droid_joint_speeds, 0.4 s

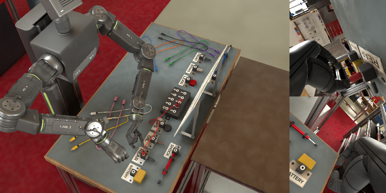R joints -36 118 17 122 60 -38 69, 491 -315 197, 0 0 -100, 100 0 0, 5, tips 15 26 91, 15 52 92, 5 37 62, -8 34 56, -18 32 50. L joints 51 15 -90 86 -13 -8 -8, 497 -166 65, 81 -46 -36, 47 88 -4, 13, tips 12 -21 105, 13 -58 106, 6 -36 62, -9 -35 54, -18 -32 49. Torso joints 702. Base. Camera 908 -805 1381, -31 54 -78, 88 46 -3

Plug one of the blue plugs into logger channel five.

[0.00, 0.00, 0.00, 0.00, 0.00, 0.00, 0.00, 0.94, 0.000, 0.000, 0.000, 0.000, 0.000, 0.000, 0.000, 0.000, 0.000, 0.000, 0.000, 0.000, 0.000, 0.000, 0.000, 0.08, 0.03, -0.06, 0.12, 0.07, -0.10, 0.03, 0.84, 0.000, 0.000, 0.000, 0.000, 0.000, 0.000, 0.000, 0.000, 0.000, 0.000, 0.003, 0.004, 0.000, 0.000, 0.000, 0.000, 0.000, 0.000, 0.000]
